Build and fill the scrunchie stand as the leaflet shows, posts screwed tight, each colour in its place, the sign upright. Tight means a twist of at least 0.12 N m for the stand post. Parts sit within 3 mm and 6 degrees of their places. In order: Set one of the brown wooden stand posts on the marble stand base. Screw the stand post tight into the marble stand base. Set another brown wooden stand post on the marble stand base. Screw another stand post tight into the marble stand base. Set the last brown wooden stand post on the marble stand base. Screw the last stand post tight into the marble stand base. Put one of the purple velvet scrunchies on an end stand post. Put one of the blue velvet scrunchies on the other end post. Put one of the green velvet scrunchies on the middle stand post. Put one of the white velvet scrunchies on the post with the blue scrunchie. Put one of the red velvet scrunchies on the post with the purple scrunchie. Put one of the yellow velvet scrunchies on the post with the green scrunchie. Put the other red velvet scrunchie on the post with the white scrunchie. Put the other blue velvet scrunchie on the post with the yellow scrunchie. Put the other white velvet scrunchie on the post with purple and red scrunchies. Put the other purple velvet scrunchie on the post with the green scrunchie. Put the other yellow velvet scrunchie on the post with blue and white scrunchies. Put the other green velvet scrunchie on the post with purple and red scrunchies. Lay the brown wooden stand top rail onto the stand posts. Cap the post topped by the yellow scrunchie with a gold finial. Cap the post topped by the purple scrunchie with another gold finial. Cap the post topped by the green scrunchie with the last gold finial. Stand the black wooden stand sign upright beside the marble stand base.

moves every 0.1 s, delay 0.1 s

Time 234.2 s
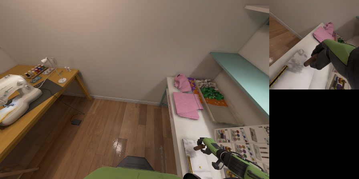C548 R612678278500600501504499600017t515532623i523563625m506563624r490540565e621576205 E505548

Rt503523491i498485495m499488495r500500497
R500499500500502500500t503521493i497486496m500489496r500500497
R500499500499505500500t503519493i498487496m500490496r500500497
R500500500499510500500t502517495i498489497m500492497r500500497
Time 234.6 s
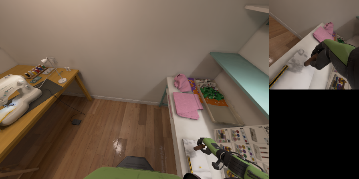C548 R612678278500600501506499600016t515532623i524563625m506563624r490540561e621576205 E505548

R500500500499516500500t502514496i498491497m500494498
R500500500499519500500t502512496i498492497m500495498r500501497
R500500500499520500500t502510497i498493498m500496499
R500500500500520500500t502508498i499494498
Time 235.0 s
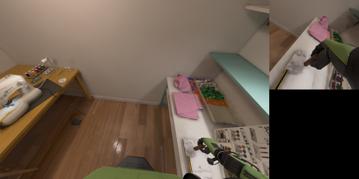C548 R612678278500600500528500596017t515532623i524563625m506563625r490541558e618580202 E505548

R500500500500520500500t501509497i499493498r500501499
R500500499500520499500t501510497
R499500499500520499500r500501499
R499500500500520500500t501511497m500495498r500501499
